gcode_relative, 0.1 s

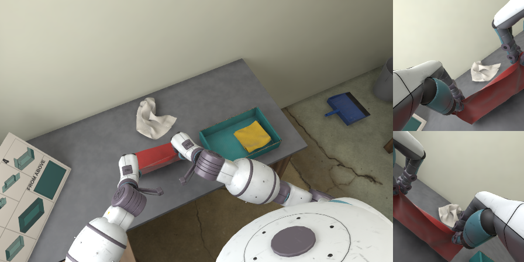R 680 -66 881, 36 1 -93, 93 4 36, 0, tips 21 44 155, 30 61 154, 6 62 154. L 698 121 882, 34 -8 -94, -91 22 -35, 0, tips 20 -49 154, 30 -63 155, 6 -62 155. Base. Camera 112 144 2007, 46 -24 -85, -51 -86 -4

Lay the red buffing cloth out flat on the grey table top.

T1 G91 G1 X-5.5 Y0.9 Z-5.5 A0.0 B-0.2 C0.0 S0.0
T2 G91 G1 X-5.8 Y0.7 Z-6.2 A-0.1 B-0.3 C0.0 S0.0
